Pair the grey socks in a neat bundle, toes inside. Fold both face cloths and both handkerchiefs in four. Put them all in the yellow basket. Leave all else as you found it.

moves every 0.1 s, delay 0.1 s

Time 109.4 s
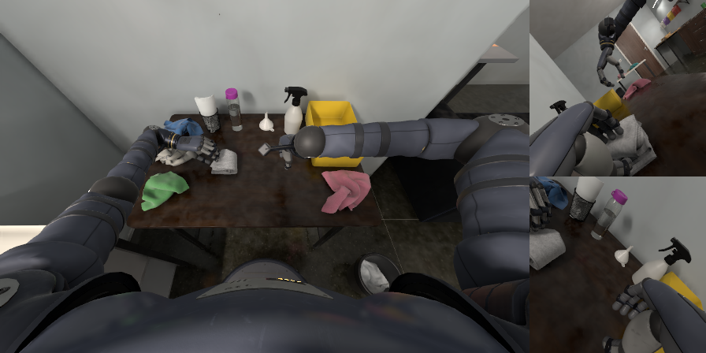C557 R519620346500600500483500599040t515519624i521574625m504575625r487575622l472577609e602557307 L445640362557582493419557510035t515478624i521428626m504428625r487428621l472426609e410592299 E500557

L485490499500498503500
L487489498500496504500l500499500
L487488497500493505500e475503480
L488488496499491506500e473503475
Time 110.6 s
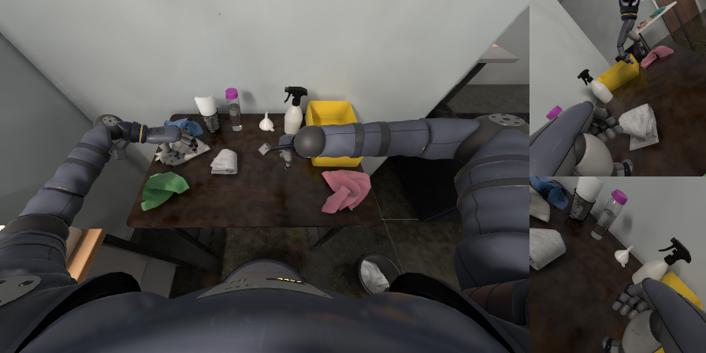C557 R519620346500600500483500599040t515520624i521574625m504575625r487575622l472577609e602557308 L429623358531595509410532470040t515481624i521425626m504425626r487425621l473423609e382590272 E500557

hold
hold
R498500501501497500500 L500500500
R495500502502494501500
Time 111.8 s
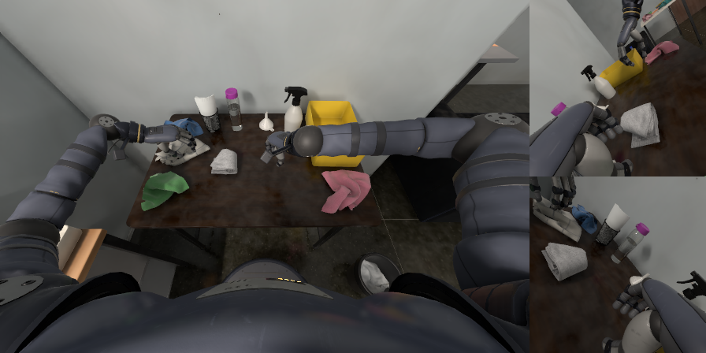C557 R508620350495599509451490586044t515518624i521576625m504576625r487577622l472579609e600557308 L429623358530595510411532468040t515481624i521425626m504425626r487425621l473423609e381590271 E500557

R484501505503487502500
R484501504503487502500
R484500504502487503500
R484501505502487503500t501496500i500504500m500504500r500504500l500504500
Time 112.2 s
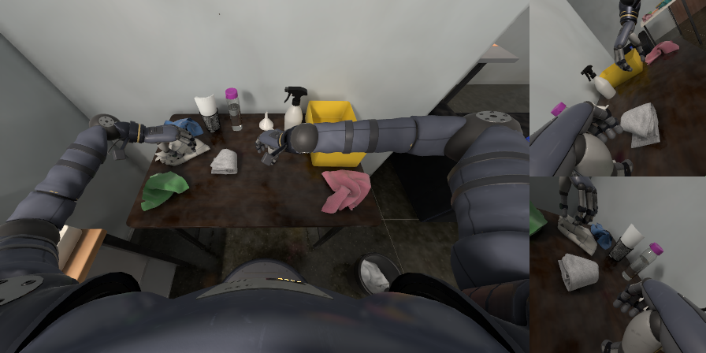C557 R501621352490599512435485574050t514514624i521579625m504579625r487580622l472581609e598557310 L429623358530595510411532468040t515481624i521425626m504425626r487425621l473423609e381590271 E500557

R483501505503487502500e488493507
R482501505502487502500
R482501505502487502500l500501500
R481502505502486503500i500501500r500501500
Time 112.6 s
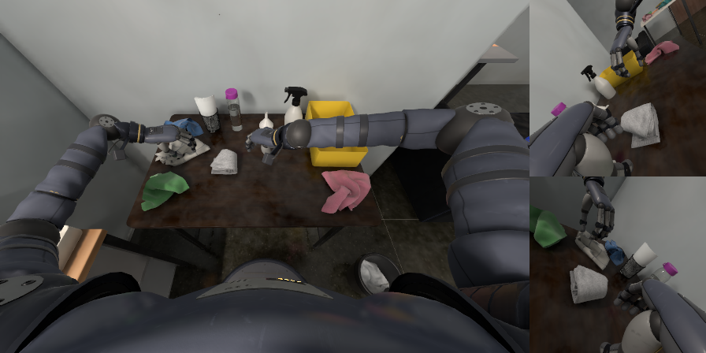C557 R494622354485598512423481561057t515511624i521582625m504583625r487583622l472585609e594555312 L429623358530595510411532468040t515481624i521425626m504425626r487425621l473423609e381590271 E500557

R478504505501485503500
R477504506501485503500
R481503506501488502500e472482509 Le500500501
R485502506501491502500e488508504
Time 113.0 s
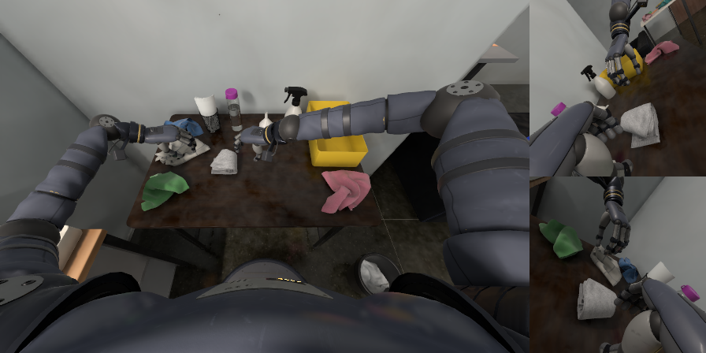C557 R483623357478597510411476539058t515510624i521583625m504583625r487584622l472586609e580545318 L429623358530595510411532468040t515481624i521425626m504425626r487425621l473423609e381590271 E500557

R488503503501492502500e497527501
R489503503501492502500e499532499
R485504504501491502500
R479506505501488502500
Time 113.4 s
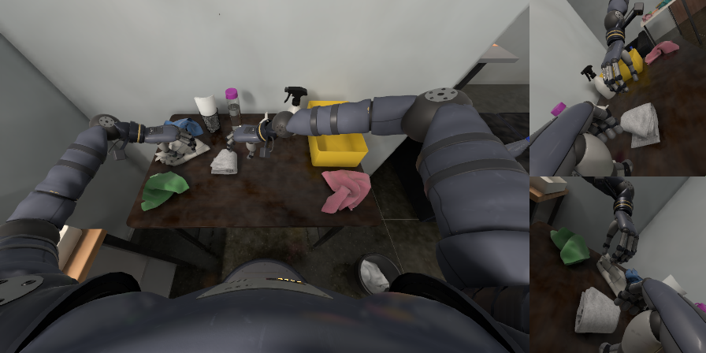C557 R478624358475596508408474530058t515510624i521583625m504583625r487584622l472586609e579554318 L429623358530595510411532468040t515481624i521425626m504425626r487425621l473423609e381590271 E500557

R478509505501486503500
R482510504501488503500
R488510503501492502500
R493510501500496501500
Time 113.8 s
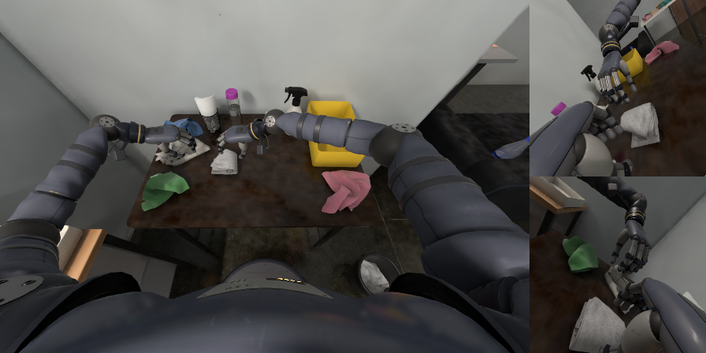C557 R469628360470595504405470512058t515510624i521583625m504583625r487584622l472586609e571572316 L429623358530595510411532468040t515481624i521425626m504425626r487425621l473423609e381590271 E500557

R497511500
R499511500
R500513500
R500514500
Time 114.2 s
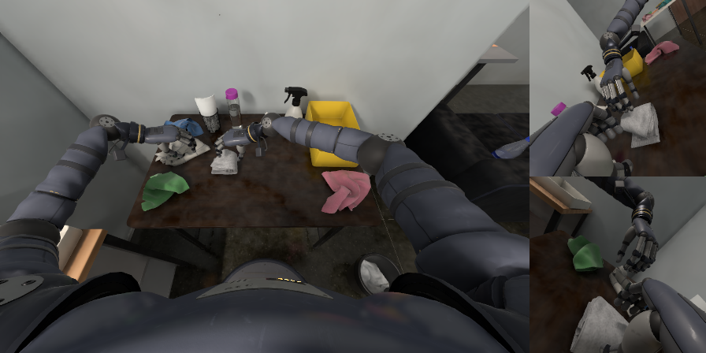C557 R467633361469595502405469509058t515510624i521583625m504583625r487584622l472586609e567577315 L429623358530595510411532468040t515481624i521425626m504425626r487425621l473423609e381590271 E500557

R500515500
R500515500
R500513500
R500510500e497504499
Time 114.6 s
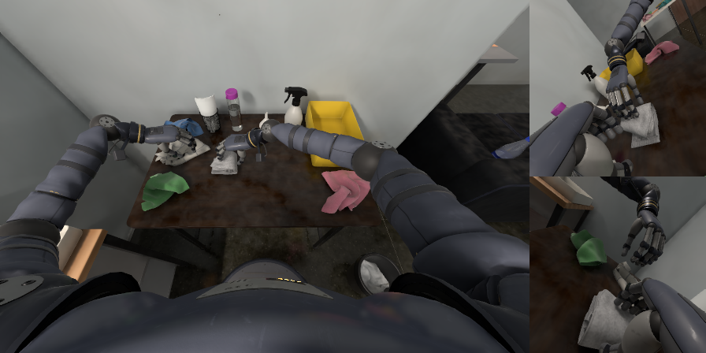C557 R467639361469595502405469509058t515510624i521583625m504583625r487584622l472586609e565581314 L429623358530595510411532468040t515481624i521425626m504425626r487425621l473423609e381590271 E500557

R501507500
hold
hold
hold
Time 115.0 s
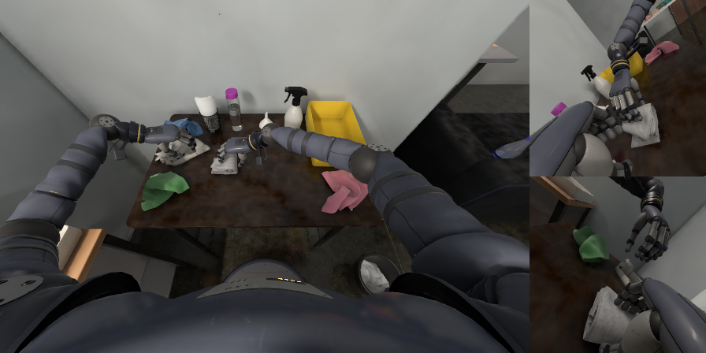C557 R467642361469595502405469509058t515510624i521583625m504583625r487584622l472586609e564582313 L429623358530595510411532468040t515481624i521425626m504425626r487425621l473423609e381590271 E500557

hold
R499501500
R499503500
R499504500
R499503500
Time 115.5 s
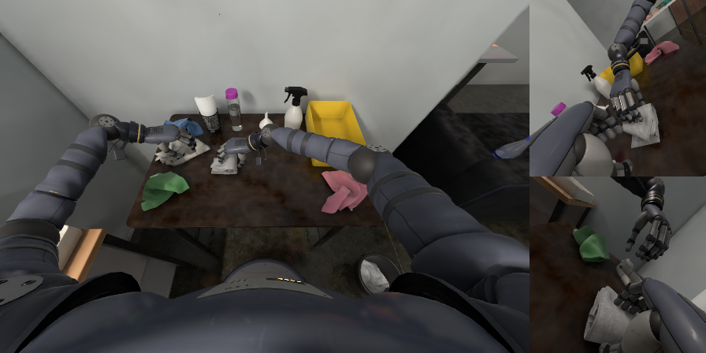C557 R466643361469595502405469509058t515510624i521583625m504583625r487584622l472586609e564583313 L429623358530595510411532468040t515481624i521425626m504425626r487425621l473423609e381590271 E500557

R499502500
Rm500500501
hold
R500501500
hold
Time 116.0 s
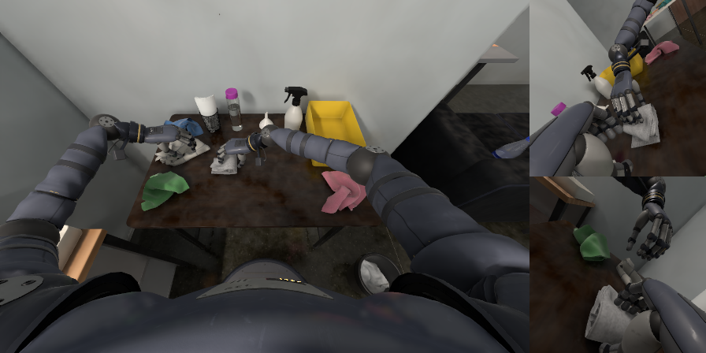C557 R466644361469595502405469509058t515510624i521583625m504583626r487584622l472586609e563583313 L429623358530595510411532468040t515481624i521425626m504425626r487425621l473423609e381590271 E500557

R499501499
hold
R500501500
hold
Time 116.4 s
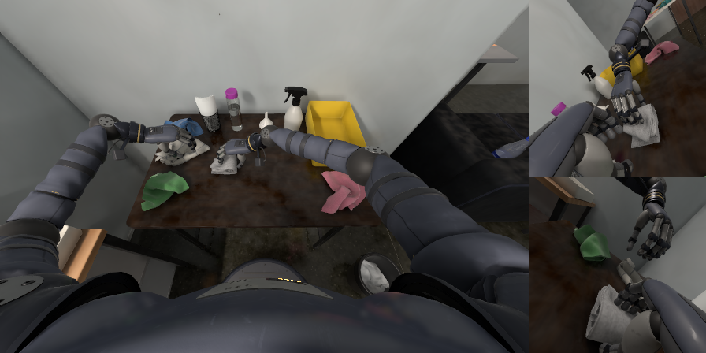C557 R466644361469595502405469509058t515510624i521583625m504583626r487584622l472586609e563584313 L429623358530595510411532468040t515481624i521425626m504425626r487425621l473423609e381590271 E500557

Rm500500499
hold
R500501500
R500504500
R501505500
R502504500
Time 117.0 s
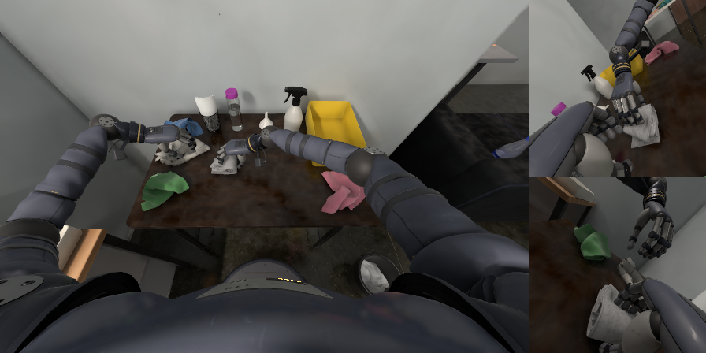C557 R466645361469595502405469509058t515510624i521583625m504584625r487584622l472586609e562584313 L429623358530595510411532468040t515481624i521425626m504425626r487425621l473423609e381590271 E500557

R502504500m500500501
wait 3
Rm500499500
Rt499499500r501499500
hold
hold
Rt500501500i500499500r500494500l500494500
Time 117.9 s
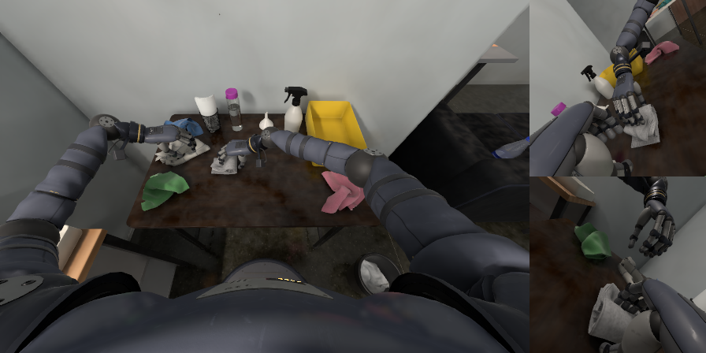C557 R466646361469595503405469509058t515511624i521584625m504584625r488584622l472586609e562585312 L429623358530595510411532468040t515481624i521425626m504425626r487425621l473423609e381590271 E500557

Rt500506500i500497500m500498500
Rt500511500i500494500m500497500
Rt500512499i500493500m500497500r500497500
Rt500510499i500493500m500496500r500496500l500498500
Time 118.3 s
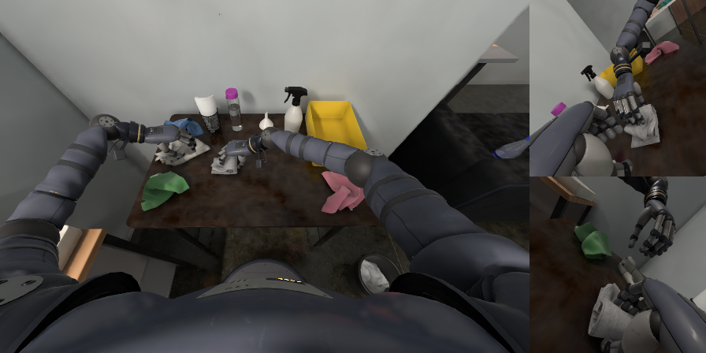C557 R466646361469595503405469509046t515520624i521579625m504581625r488580622l472580609e562585312 L429623358530595510411532468040t515481624i521425626m504425626r487425621l473423609e381590271 E500557

R500502500i500494500m500495500r500494500l500496500
Rt500502500r500493500l500495500
Rm500496500r500494500l500495500
R501502500t500499500r500495500
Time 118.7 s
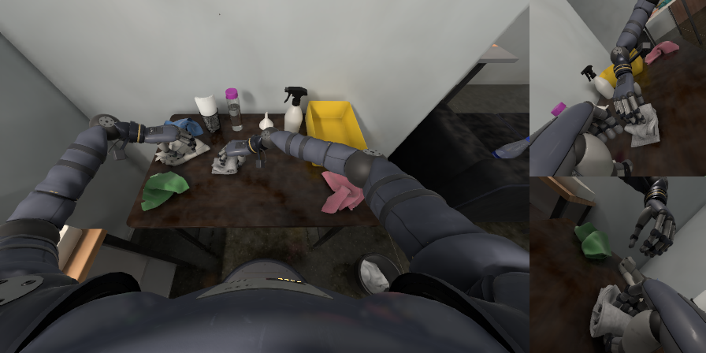C557 R466646361469595503405469508038t515523624i521576626m504577625r488574622l472574609e562585312 L429623358530595510411532468040t515481624i521425626m504425626r487425621l473423609e381590271 E500557

Rr500496499l501497500
R500503500m500498500r500496499
Rt500499500
Ri500499500
hold
Rr500498500
R501503500t500499500r500501500l500502500
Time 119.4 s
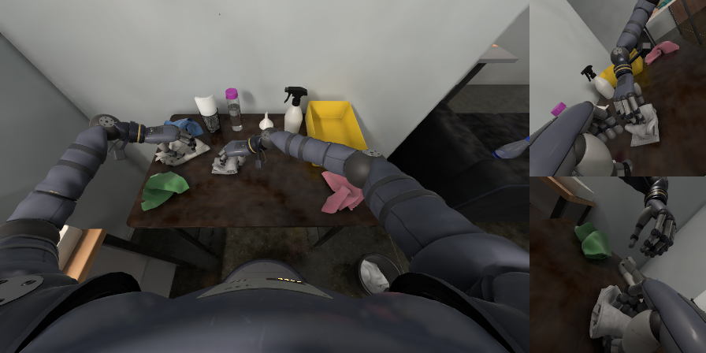C557 R466647361469595503405468509040t515520624i521575626m504576625r487573622l473573609e562586312 L429623358530595510411532468040t515481624i521425626m504425626r487425621l473423609e381590271 E500557

Rt500500501m500500501r500498500l499500500
Rt500505500i500497500m500499500
Rt500510499i500494499m500497500l500499500
Rt501512498i500492499m500496499r500497500l500499500
R501503500t501510498r500496500l501498500
Rt501508498i499493499m500496499l500498500
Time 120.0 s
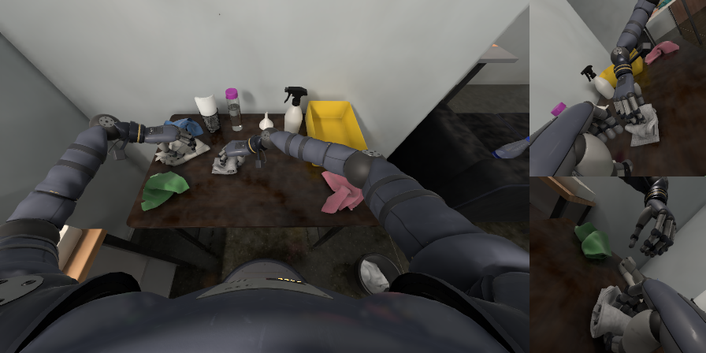C557 R466647361469595503405468508032t515527624i521572625m504574625r487571622l472572609e562586312 L429623358530595510411532468040t515481624i521425626m504425626r487425621l473423609e381590271 E500557

R501504500m500496500r500496499l500498500
Rt500506499
Rm500496500
Ri500493499l500499500
Rt500506499r500497500
Ri500493499m500496500r500496500l500498500
Ri500493499
hold
Rt501506499m500496499
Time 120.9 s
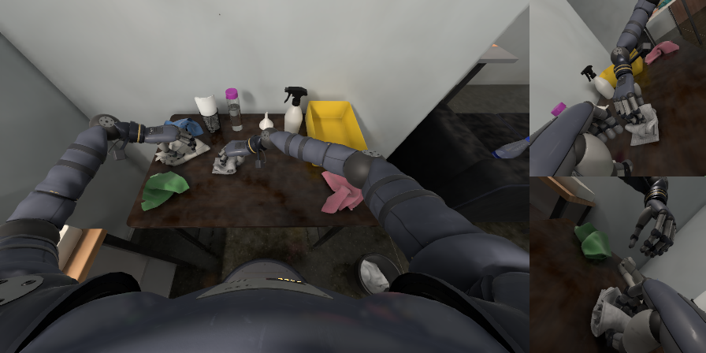C557 R466647361468595503406468508026t516530623i521571626m504572625r487568622l472568609e562586312 L429623358530595510411532468040t515481624i521425626m504425626r487425621l473423609e381590271 E500557

Ri500493499r501496499
Rm501495499l500499500
R502502500t500507498i500492498
R502498500500500500500
R502493500
R503487500
R504482501500501501500
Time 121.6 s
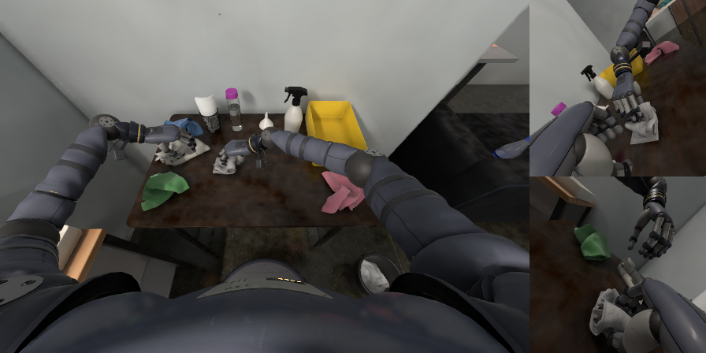C557 R466644361468595503406468508022t516531623i521567625m504569625r488566622l472567609e564584313 L429623358530595510411532468040t515481624i521425626m504425626r487425621l473423609e381590271 E500557

R505479501500502502500r500498500l501499500
R508476501500503502500r500498500
R514474502500505501500e523480505
R520472504500507501500m500498500e528475504
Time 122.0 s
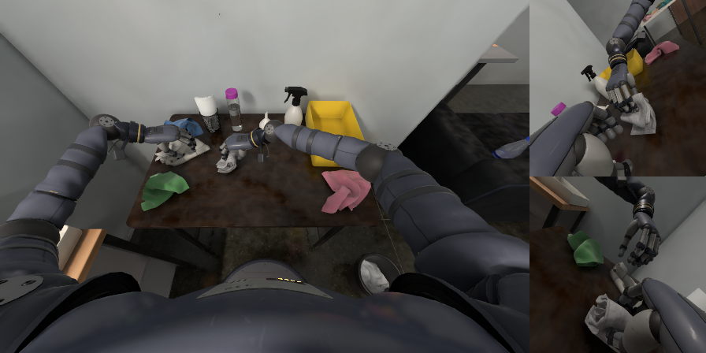C557 R469636361466594504407466511021t516532623i521567625m505568625r488565622l473566609e569580313 L429623358530595510411532468040t515481624i521425626m504425626r487425621l473423609e381590271 E500557

R526472505500509502500e533474501
R530473506500511502500e535472498
R532475506500511501500t501506499i500495499r500498500
R532479506501511501500l500499500
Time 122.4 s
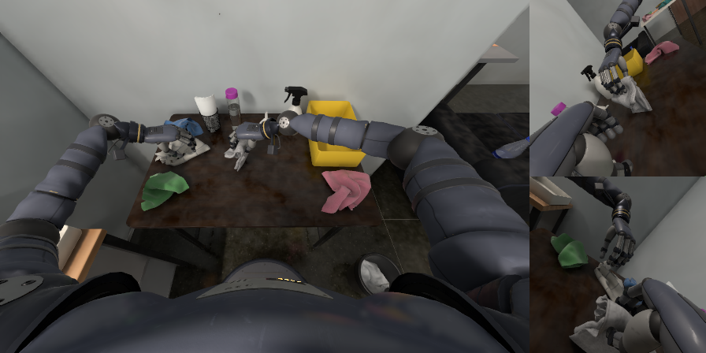C557 R479624363465593509410464524020t515532623i521567625m504568625r488565622l473566609e583568314 L429623358530595510411532468040t515481624i521425626m504425626r487425621l473423609e381590271 E500557

R531483506501512501500
R529485507500511502500t501507498i499495499m500497499r500498499
R528487507500511501500e513460497
R526490506500510501500l500499500e500441500 Le500500501
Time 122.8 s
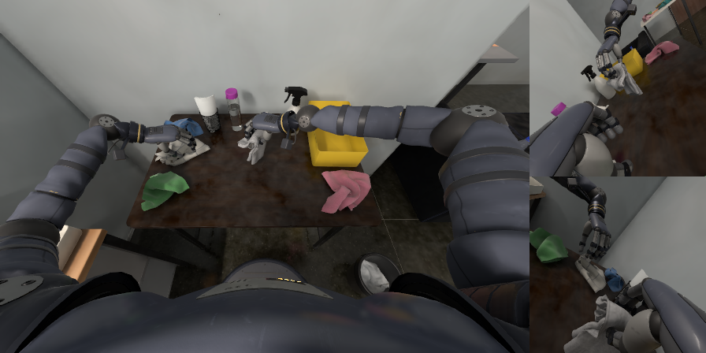C557 R495615367466592517417462541019t515532623i521566625m505567625r488564622l473565609e596550311 L429623358530595510411532468040t515481624i521425626m504425626r487425621l473423609e381590271 E500557

R524490505500509501500r500498500e490436500
R525492507501510500500e487447498
R527492507501510501500e492461495
R530493508501512501500e500474493
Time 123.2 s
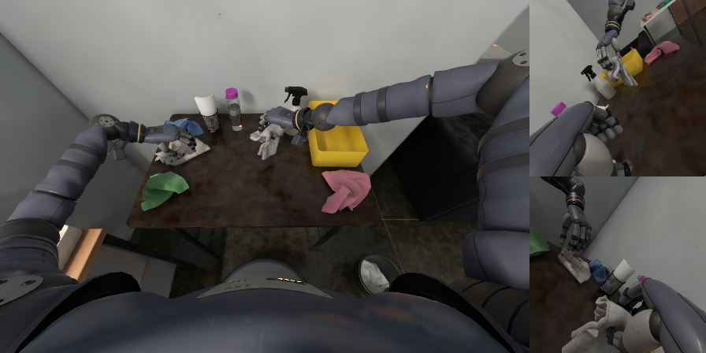C557 R506611370467592523425460552019t515533623i521566625m504567625r487563622l473564609e593527310 L429623358530595510411532468040t515481624i521425626m504425626r487425621l473423609e381590271 E500557

R530495508500512500500e506484492
R525497507500510500500e508492493
R517498505501507500500e507496495
R508499502e503499498
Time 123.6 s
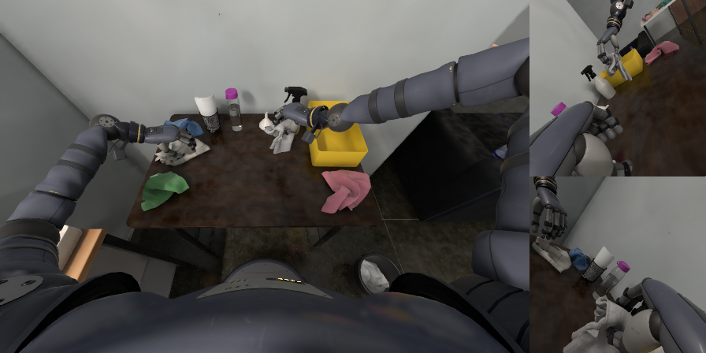C557 R517609373470591529434459562019t515533623i521566625m504567625r487563622l473564609e595523308 L429623358530595510411532468040t515481624i521425626m504425626r487425621l473423609e381590271 E500557

R503500500500501500500e501499499
Ri500495499
hold
hold
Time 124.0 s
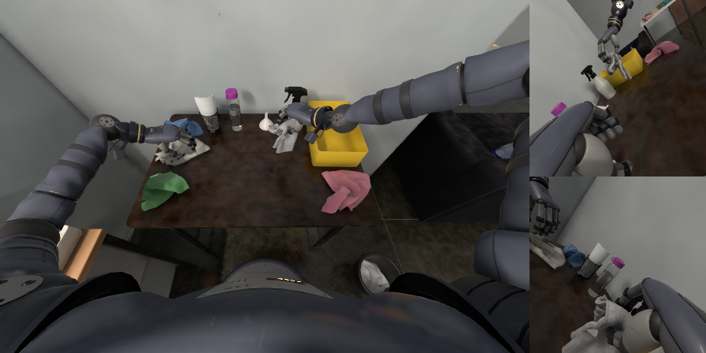C557 R519609374471591530436458564019t515533623i521565625m504567625r487563622l473564609e596523307 L429623358530595510411532468040t515481624i521425626m504425626r487425621l473423609e381590271 E500557

hold
hold
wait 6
Re502503500
Re509509498
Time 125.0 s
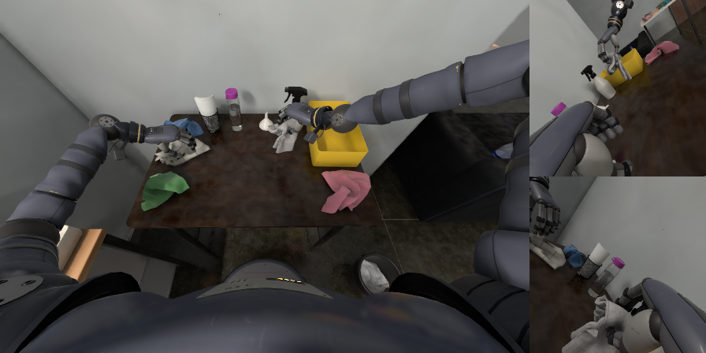C557 R519609374471591530436458564019t515532623i521565625m505567625r487563622l473564609e596523307 L429623358530595510411532468040t515481624i521425626m504425626r487425621l473423609e381590271 E500557

R500500500e512513497
Re511513497
Re511513497
Re510512497
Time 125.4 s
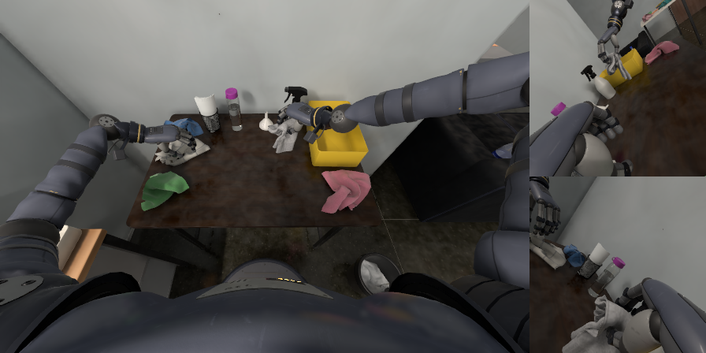C557 R519608374471591530436458564019t515532623i521565625m505567625r487563622l473564609e601529306 L429623358530595510411532468040t515481624i521425626m504425626r487425621l473423609e381590271 E500557

Re507510498
Re506508498
hold
hold
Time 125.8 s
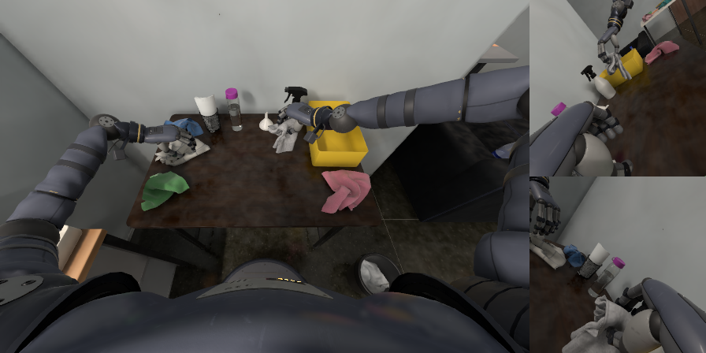C557 R519609374471591530436458564019t515532623i521565625m505567625r487563622l473564609e604532305 L429623358530595510411532468040t515481624i521425626m504425626r487425621l473423609e381590271 E500557

hold
hold
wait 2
R495498497500499501500
R490497494499497503500
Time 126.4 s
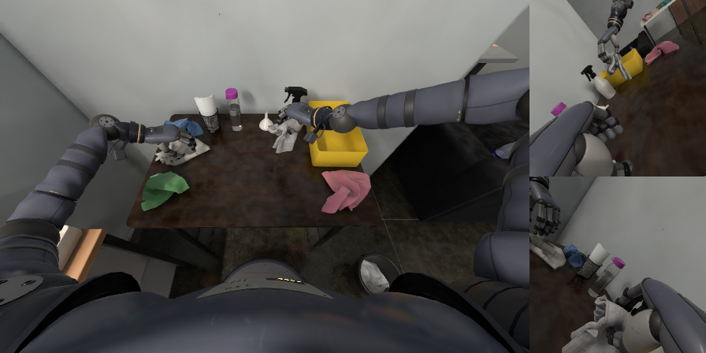C557 R518608373470591530435458564019t515532623i521565625m505567625r487563622l473564609e604532305 L429623358530595510411532468040t515481624i521425626m504425626r487425621l473423609e381590271 E500557

R484495491498495505500
R482494489498493506500
R480492486498492507500e505515499
R479490485498492508500e506517498
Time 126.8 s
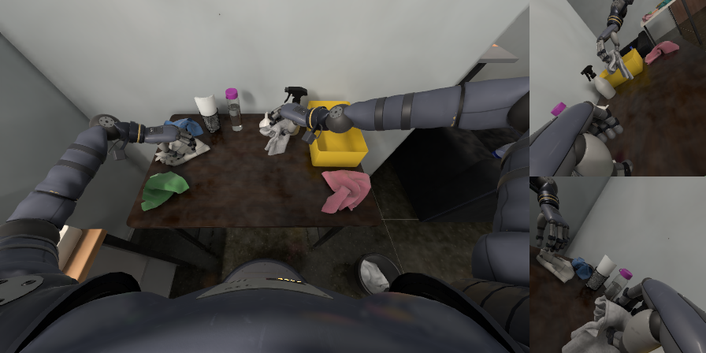C557 R510606368460588524433454558019t515532623i521565625m505567625r487563622l473564609e605537305 L429623358530595510411532468040t515481624i521425626m504425626r487425621l473423609e381590271 E500557

R479488483498491508500
R482487483498490507500
R490483484498491506500
R499481487498493505500
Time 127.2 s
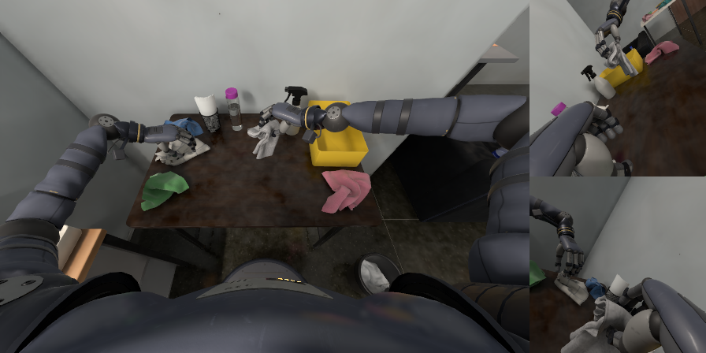C557 R502599360448584514430449550018t516533623i521565625m504567625r487563622l473564609e609546303 L429623358530595510411532468040t515481624i521425626m504425626r487425621l473423609e381590271 E500557

R512484496499498502500
R522491505500504498500
R526495510500507497500
R527497513500508496500
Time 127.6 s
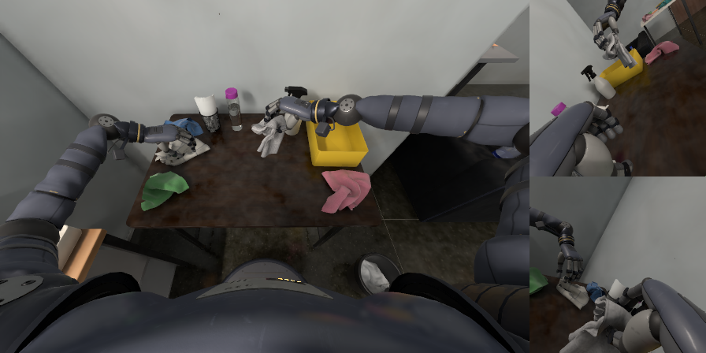C557 R509594361449585515431449552018t516533623i521565625m504567625r487563622l473564609e612544300 L429622358530595510411532468040t515481624i521425626m504425626r487425621l473423609e381590271 E500557

R527499513500509496500
R526499513500510496500
R526499512500510496500
R526499512500510496500
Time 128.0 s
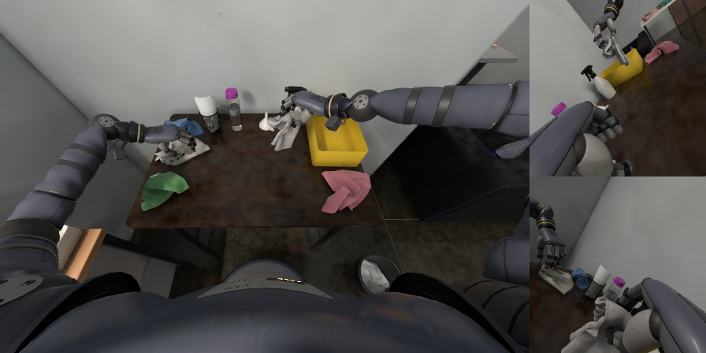C557 R522594368457588522437454562018t515533623i521565625m504567625r487563622l473564609e615532296 L429623358530595510411532468040t515481624i521425626m504425626r487425621l473423609e381590271 E500557

R525500511500509497500
R523499509501509497500
R519499507501507497500
R513499505500505498500
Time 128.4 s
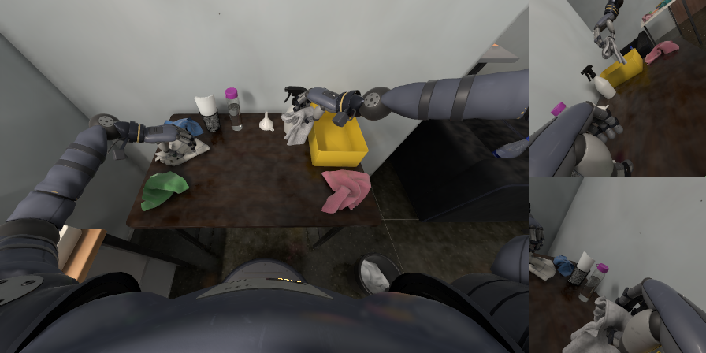C557 R533594372464589528444456570018t515533623i521565625m504567625r487563622l473564609e614524293 L429622358530595510411532468040t515481624i521425626m504425626r487425621l473423609e381590271 E500557

R507500503
R502500501500501500500
hold
hold
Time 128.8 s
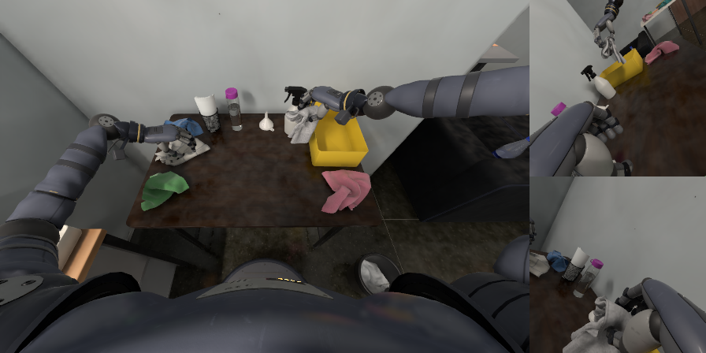C557 R535594373465589529445456571018t515533623i521565625m504567625r487563622l473564609e614523293 L429623358530595510411532468040t515481624i521425626m504425626r487425621l473423609e381590271 E500557

hold
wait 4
R500500499
R500502497498499499500
R500505493496498498500
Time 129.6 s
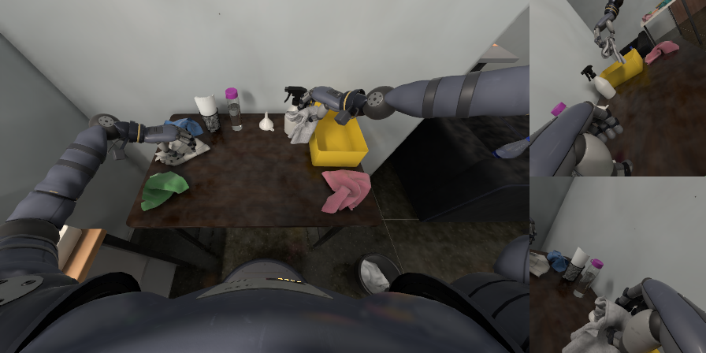C557 R535594372465590528445456571018t515533623i521565625m504567625r487563622l473564609e614523293 L429623358530595510411532468040t515481624i521425626m504425626r487425621l473423609e381590271 E500557

R499508490495496498500
R498510486493495497500
R499510484492494496500
R499510483491494496500
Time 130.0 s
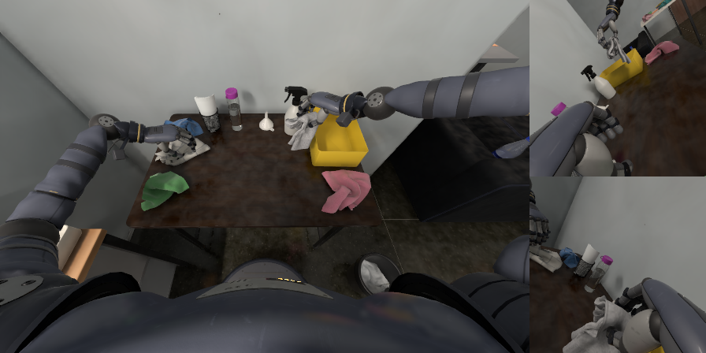C557 R534598367468593517439466571018t515533623i521565625m504567625r487563622l473564609e614522293 L429622358530595510411532468040t515481624i521425626m504425626r487425621l473423609e381590271 E500557

R500510482491494496500e504506499
R501510482491494496500e507511498
R503510483491494496500
R502508484492494497500
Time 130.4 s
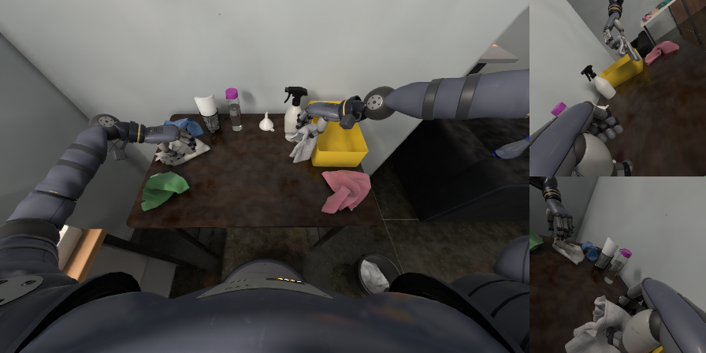C557 R535603358473596502430479569018t515532623i521565625m504567625r487563622l473564609e616526293 L429623358530595510411532468040t515481624i521425626m504425626r487425621l473423609e381590271 E500557

R501505486493496498500e505509498
R501503490495497498500e504507498
R501502495
hold
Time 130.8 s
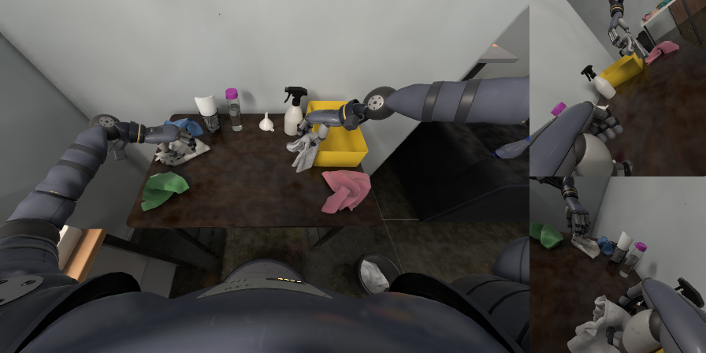C557 R535605353477597492426488566018t516532623i521565625m504566625r487563622l473564609e617528292 L429623358530595510411532468040t515481624i521425626m504425626r487425621l473423609e381590271 E500557

hold
hold
hold
hold
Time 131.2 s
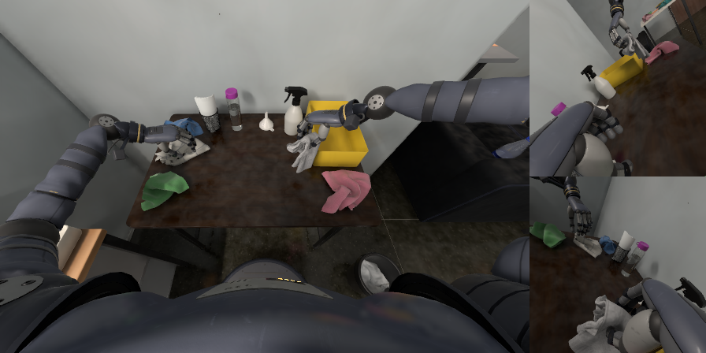C557 R535605353477597492426488566018t516532623i521565625m504566625r487563622l473564609e617528292 L429623358530595510411532468040t515481624i521425626m504425626r487425621l473423609e381590271 E500557

Re505511498
R500500499e509520496
Re509524496
Re508525496
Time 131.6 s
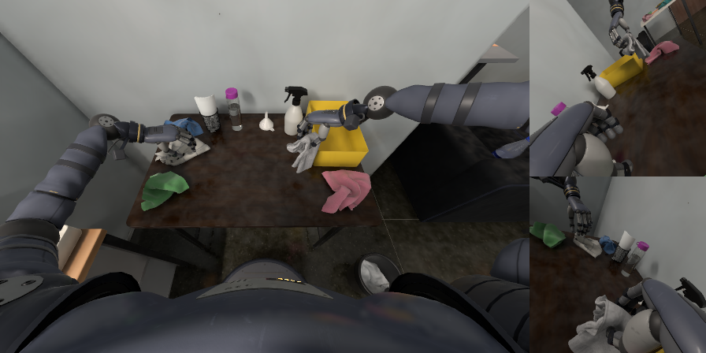C557 R535605352477597492426488566018t516532623i521565625m504566625r487563622l473564609e620536291 L429623358530595510411532468040t515481624i521425626m504425626r487425621l473423609e381590271 E500557

Re507524496
Re505526497
Re504525497
Re503525496 Le499502501
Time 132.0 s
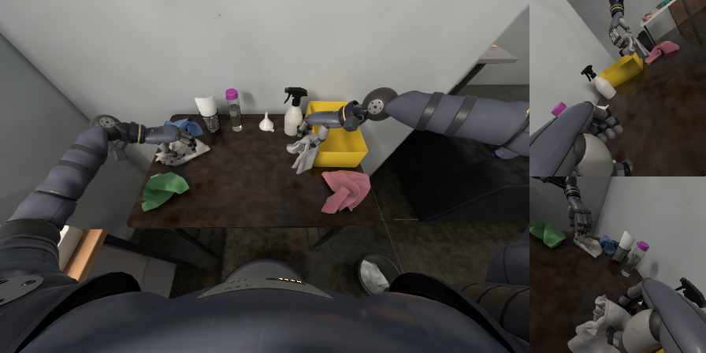C557 R535606353477597492426488566018t516532623i521565625m504566625r487563622l473564609e622545289 L429624358530595510411532468040t515481624i521425626m504425626r487425621l473423609e381590271 E500557

Re502526496
Re500526497
R500500500e499525497
Re498523498
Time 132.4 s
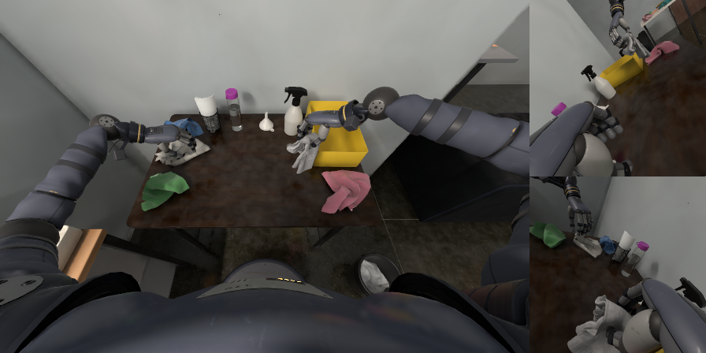C557 R535606353477597492426488566018t516532623i521565625m504566625r487563622l473564609e623558287 L429623358530595510411532468040t515481624i521425626m504425626r487425621l473423609e381590271 E500557

Re496526498
Re495526498
Re494526497
Re492528497
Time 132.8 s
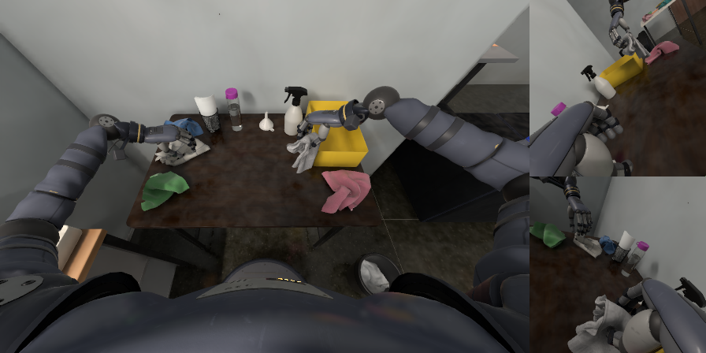C557 R535605353477597492426488566018t516532623i521565625m504566625r487563622l473564609e621569286 L429623358530595510411532468040t515481624i521425626m504425626r487425621l473423609e381590271 E500557

Re491528497
Re489528498
Re486530498
Re487524499
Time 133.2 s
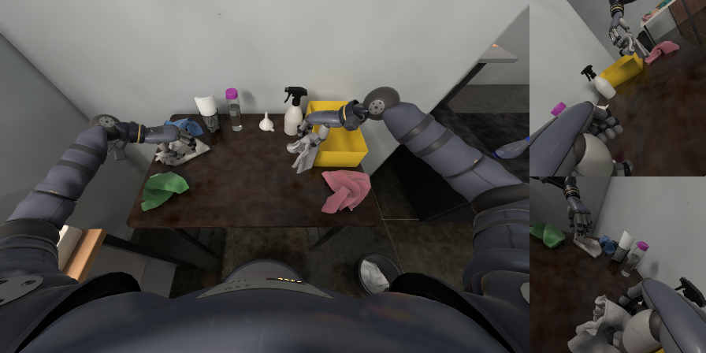C557 R535605353476597492426488566018t516532623i521565625m504566625r487563622l473564609e618579285 L429623358530595510411532468040t515481624i521425626m504425626r487425621l473423609e381590271 E500557

hold
hold
hold
hold
